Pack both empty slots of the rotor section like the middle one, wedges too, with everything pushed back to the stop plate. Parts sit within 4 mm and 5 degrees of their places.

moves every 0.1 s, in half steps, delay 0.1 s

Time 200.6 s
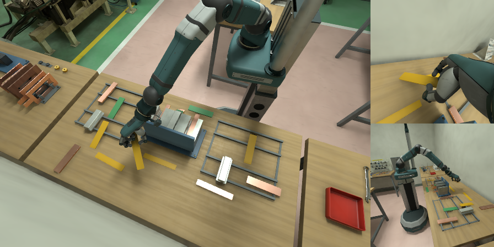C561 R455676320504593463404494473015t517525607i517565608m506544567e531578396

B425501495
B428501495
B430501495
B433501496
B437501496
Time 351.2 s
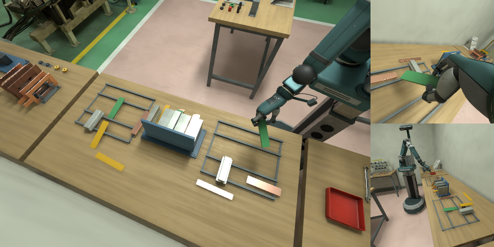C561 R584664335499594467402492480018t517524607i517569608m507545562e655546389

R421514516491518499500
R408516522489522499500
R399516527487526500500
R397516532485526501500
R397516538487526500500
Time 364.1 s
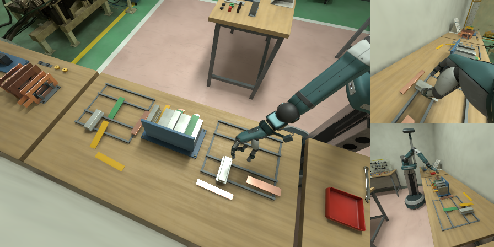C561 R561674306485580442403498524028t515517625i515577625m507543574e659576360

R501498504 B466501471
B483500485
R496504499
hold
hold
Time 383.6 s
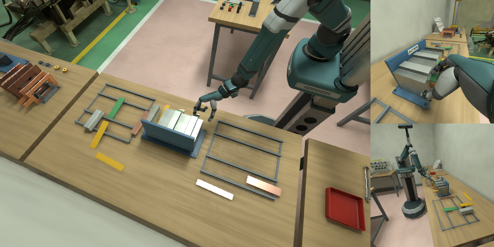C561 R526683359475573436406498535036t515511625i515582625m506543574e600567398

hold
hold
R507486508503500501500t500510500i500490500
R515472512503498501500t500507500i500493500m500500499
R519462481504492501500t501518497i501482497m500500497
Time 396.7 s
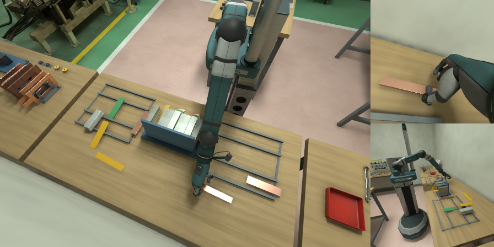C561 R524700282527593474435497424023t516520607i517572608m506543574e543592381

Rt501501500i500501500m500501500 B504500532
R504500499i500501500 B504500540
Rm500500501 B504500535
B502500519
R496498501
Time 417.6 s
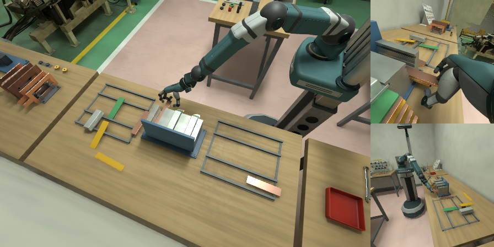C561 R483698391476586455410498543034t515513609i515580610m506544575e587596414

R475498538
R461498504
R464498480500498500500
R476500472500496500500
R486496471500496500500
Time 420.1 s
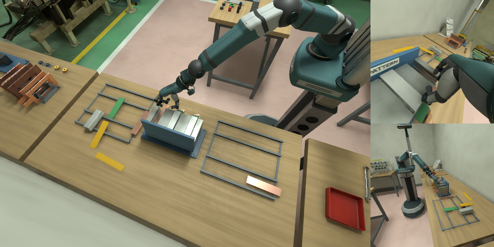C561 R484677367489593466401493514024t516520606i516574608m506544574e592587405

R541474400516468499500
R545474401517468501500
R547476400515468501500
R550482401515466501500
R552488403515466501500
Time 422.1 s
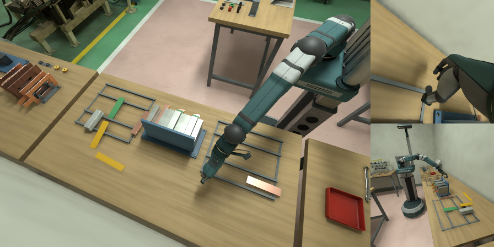C561 R529695296495600505432501427025t516519606i516574607m506544574e607601369

R500500500
hold
B503500501
B509500502
B517500504
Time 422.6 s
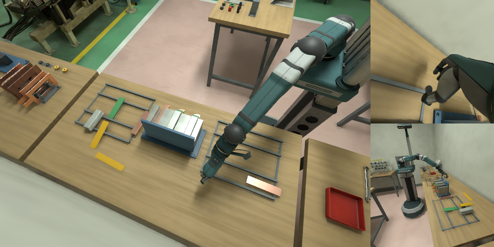C561 R529695296495600505432501426025t516519606i516574607m506544574e606601369

B524500506
B531500509
B537500511
B544501512
B549501513
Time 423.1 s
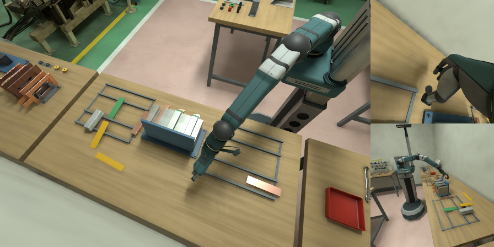C561 R518695299495600505434501425025t516519606i516574607m506544574e596601374

B555501513
B560501513
B564501514
B568501515
B570501516
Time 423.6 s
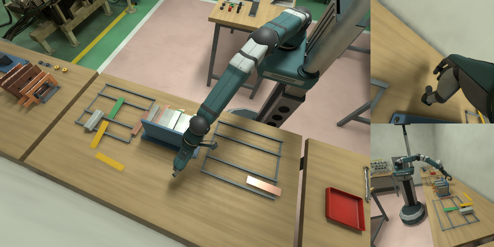C561 R498695304495600505438501422025t516519606i516574607m506544574e572601382

B573501518
B575501518
B577501518
B577501518
B578502519
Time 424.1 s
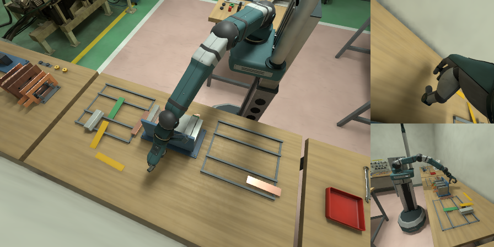C561 R471695310495600505443501418025t516519606i516574607m506544574e541601392

B576502519
B574501516
B572501515
B569501516
B566501516
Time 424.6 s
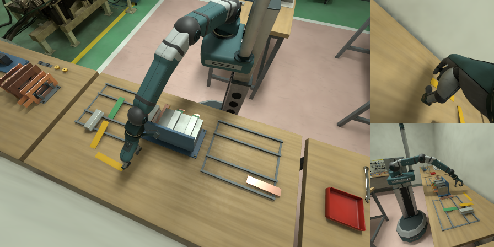C561 R444695313495600504448501414025t516519606i516574607m506544574e508601400

B562501514
B557501514
B552501512
B547501510
B541501509
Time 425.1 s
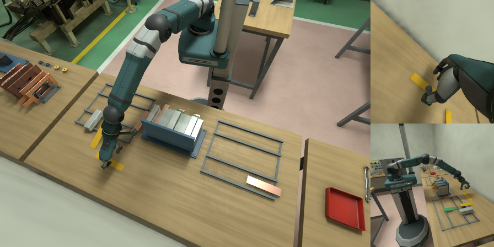C561 R423695315494600504453501412025t516519606i516574607m506544574e481601405

B534500507
B527500505
B521500504
B514500504
hold
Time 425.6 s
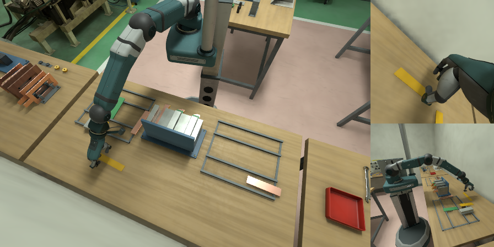C561 R411695315494600504455501411025t516519606i516574607m506544574e467601407

hold
hold
hold
hold
R494512506
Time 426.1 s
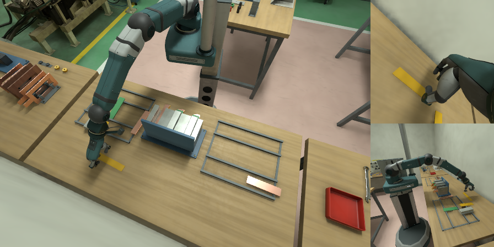C561 R411695315494600504455501411025t516519606i516574607m506544574e465601407

R489526512
R482536516501502502500
R482536516
R487528513
R492516507
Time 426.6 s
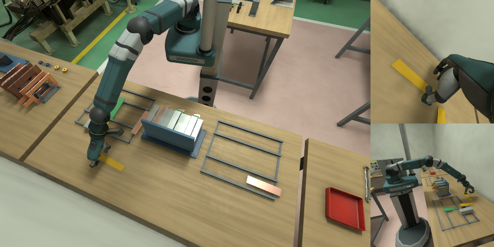C561 R408702318493600504454501411025t516519606i516574607m506544574e464605407

R495508504
hold
hold
R500500500
hold
hold
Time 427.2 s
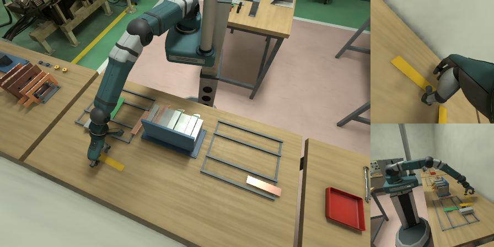C561 R407704319493600504454501411025t516519606i516574607m506544574e463607407

hold
hold
R499500503
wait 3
R501524502500502500500
R501548502498502501500
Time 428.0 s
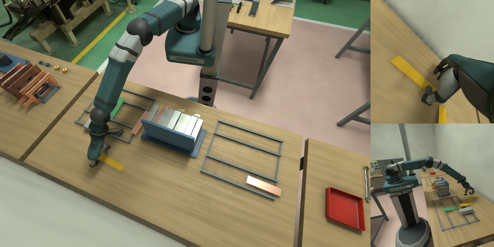C561 R407704319493600504454501411025t516519606i516574607m506544574e463607408

R499554503
R498536501
R501518502500500500500
hold
hold
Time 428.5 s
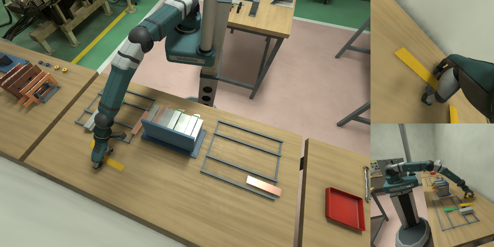C561 R407714319493600504453500412025t516519606i516574607m506544574e462614407

Ri500500501
hold
R501504502500500500500
R501504502498500501500i500501501
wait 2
Rt500504500i500496501
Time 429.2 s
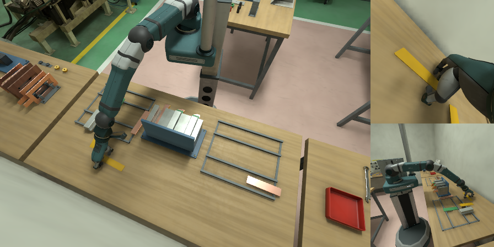C561 R407714319492600502453499412024t516520606i517574607m506544574e462614407

Rt501504500
Ri501495500
Ri501495500
Rt500503500i500495500
Ri500496500
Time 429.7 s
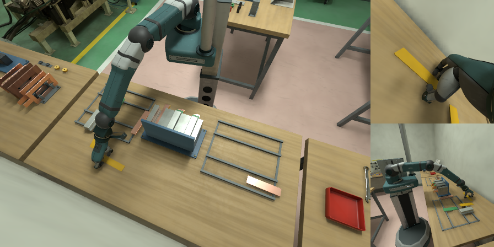C561 R407714319492600502453499412018t517523606i517569607m506544574e462614407

R500504500t500503500i500496500
Rt501503500i501496500
Rt500499500i500499500
Rt500502499i500498499m500500498
R501502502t500504498i500496498m500500497
R501486502t500504499m500500497
R500466500t501504499i501494499m500500497
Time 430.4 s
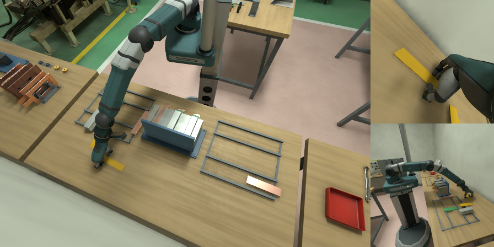C561 R407714319493600503453499412015t517526606i517567607m506544572e462614407

R500436500t500504499m500500497
R501414502m500500497
R499400503500500500500
R496400506500502500500t500504498m500500497
R481412519494512496500
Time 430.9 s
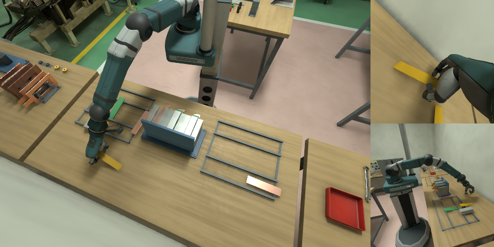C561 R407697320492600502453499412014t517526607i518566608m506544568e463600409

R468430536489522493500
R457446548487528492500m500500497
R454456551484530490500
R454460551484532490500
R454460553484532490500m500501499
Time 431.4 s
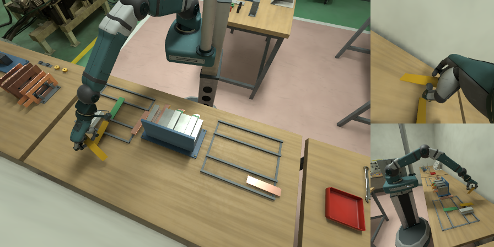C561 R399680328497600494437493422014t518526607i517566608m506544564e462584416

R455460555482530491500
R458460556482530491500
R459460556482530491500
R460460557482530491500
R460460557483530493500
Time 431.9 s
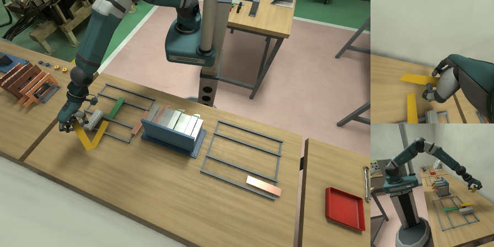C561 R388670341501598478418489444015t518526607i517566608m506545563e460574425

R461460559481528494500
R463460561481528494500
R466462557480528492500
R472468549485524492500
R477476539488518496500
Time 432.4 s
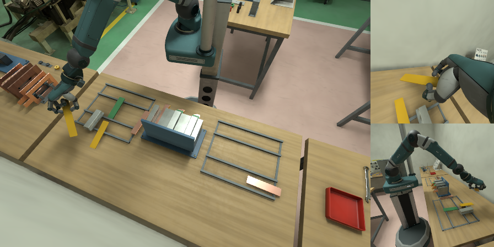C561 R379659355500592461406487469015t518526607i517566608m506545563e460565434

R487486523493510498500
hold
hold
hold
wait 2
B496500499
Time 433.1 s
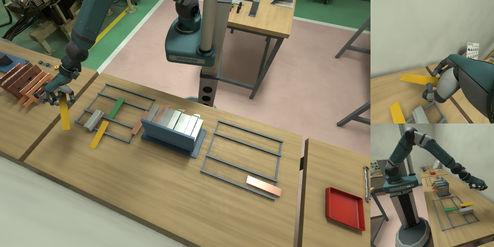C561 R376656360498590456403488478015t518526607i517566608m506545563e460562437

B489500497
B479500495
B471500493
B462500491
B455501488
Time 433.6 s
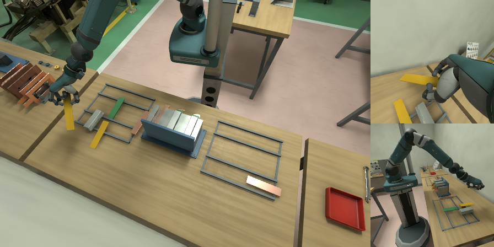C561 R382656360498590456403488479015t518526607i517566608m506545563e467562436

B448501486
B442501487
B437501487
B433501485
B429501484
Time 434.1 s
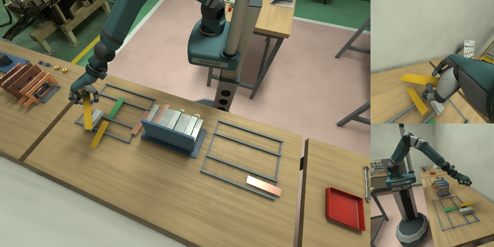C561 R403656360496590456402488484015t518526607i517566608m506545563e491562433

B426501483
Rt499504498i501494497 B425501482
B425501483
B426501483
B428501483
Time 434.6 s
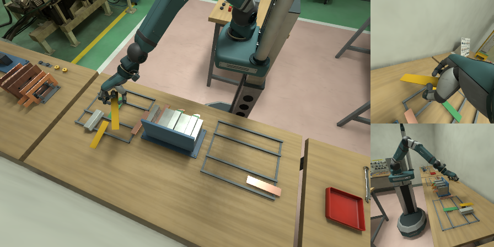C561 R433656359493590457401488490015t517526607i517566608m506545563e526562426

B431501484
B435501485
B439501486
B446501488
B452501489
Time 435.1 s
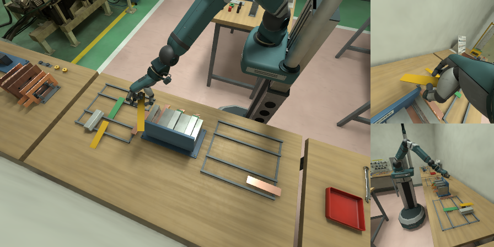C561 R461656356491590457401488495015t517526607i517566608m506545563e557562418

B459501491
B467501493
B476500496
B484500498
hold
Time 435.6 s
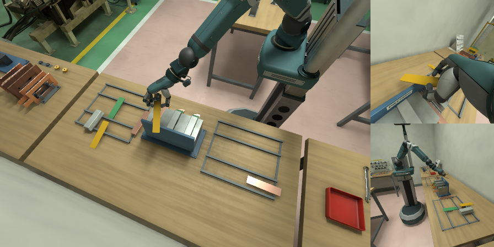C561 R476656354489590458401487499015t517526607i517566608m506545563e574562413

hold
hold
hold
hold
R501502515496506499500
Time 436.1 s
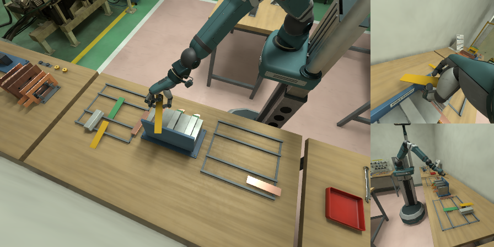C561 R477656354489590458401488499015t517526607i517566608m506545563e576562412

R498506532490512501500
R499508549484518501500
R502510556480522502500
R502516563477524501500
R502524563475524502500
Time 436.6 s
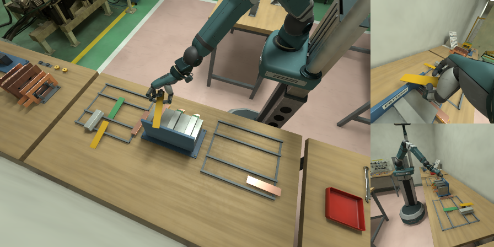C561 R477657362483585450402487512015t517526607i517566608m506545563e576561416

R504540562475524502500
R504556558478522503500
R502568546484516503500
R501572529490510501500
R501554515
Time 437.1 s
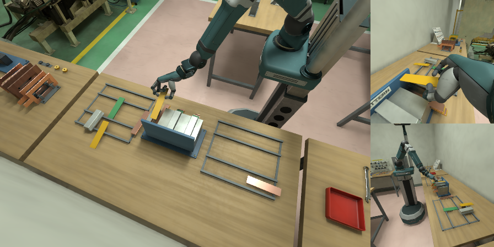C561 R478668376471574439406489533015t517526607i517566608m506545563e571564419

R501534508498502501500
R501514504
R501506502
R500502500
hold
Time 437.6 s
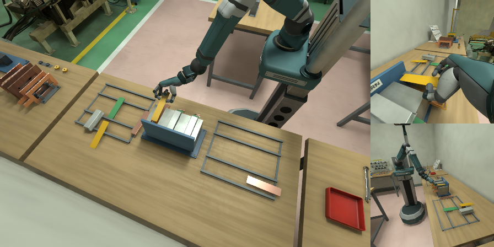C561 R478676378469572438407490535015t517526607i517566608m506545563e567570418

hold
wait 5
R502504499499502496500
R502510499498502494500
R500526500497502497500
R500540500494502502500
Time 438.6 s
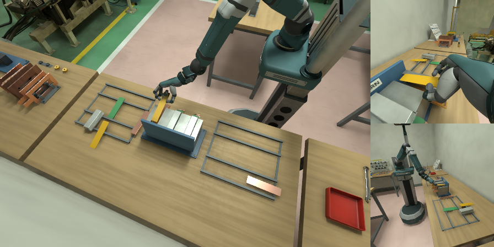C561 R478678378470572438407492536015t517526607i517566608m506545563e567570418

R500548500492504503500
R500546500492504503500
R503532501495502504500
R503518501497502503500
R500506500500500500500
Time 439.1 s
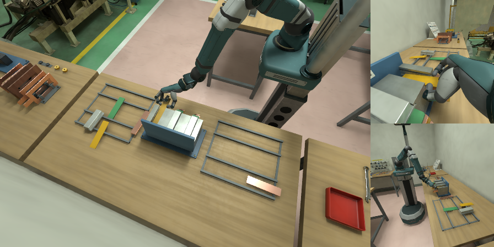C561 R478688377467569435408492539015t517526607i517566608m506545563e562579416

R500502500504498499500
R500502500506498498500
R503502501505498496500
R500502500505498496500
R500502500506496498500
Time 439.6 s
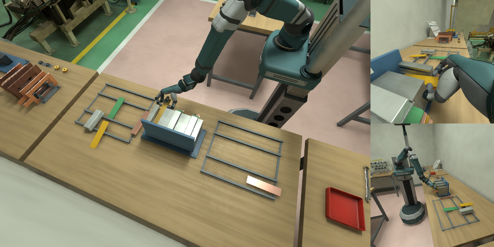C561 R478689377469570436408492537015t517526607i517566608m506545563e561579416

R500508500
R502514499500500500500
R502518499496502499500
R500518500496504495500
R500518500499502490500
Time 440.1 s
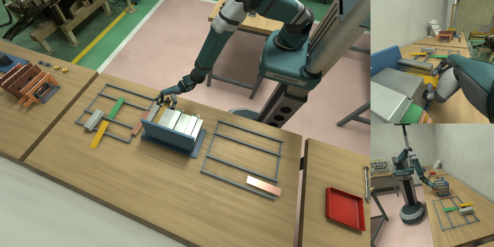C561 R478692377470572437407493537015t517526607i517566608m506545563e561581416

R500516500502502487500
R501512502503500491500
hold
R501500502
hold
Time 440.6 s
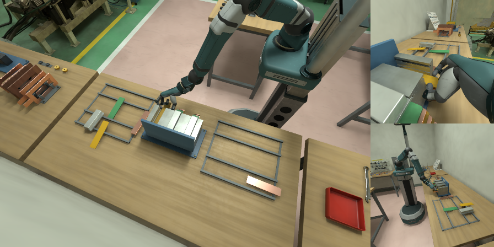C561 R478695377474574438407499538015t517526607i517567608m506545563e560582416

Rt499502499i501495498
Rt499501499i500498499
Rt500499500i500501500
Rt500496501i500503500
Rt500494500i500506500
Ri499506500m500499505
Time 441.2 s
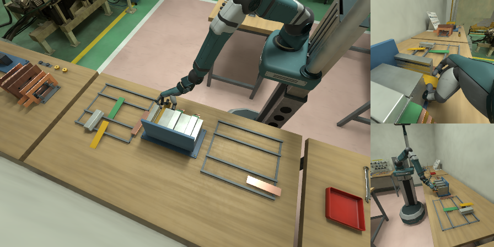C561 R478695378474574438407499538018t517524607i517568608m506545563e560582416

Rt500498499m500498507
Rm500498508
Rm500500506
R500502500m500501504
R501502502
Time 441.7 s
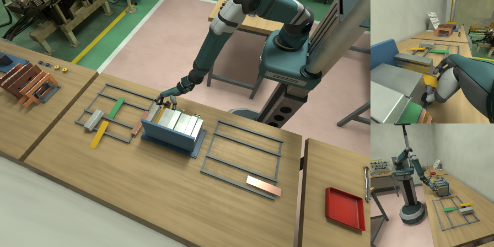C561 R478695378474574438407499538023t517521606i516573608m506543572e560582416

R504504511502500499500m500500502
R509504522506500498500m500500501
R511502528506500498500
R511500526506500498500
R508500516
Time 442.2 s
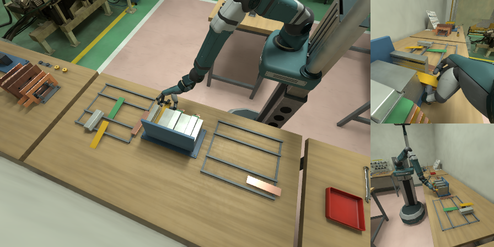C561 R480696382475576440407499538023t517521606i516573608m506543574e560581417

hold
hold
hold
Rt500505500i500495500
hold
Ri501495500
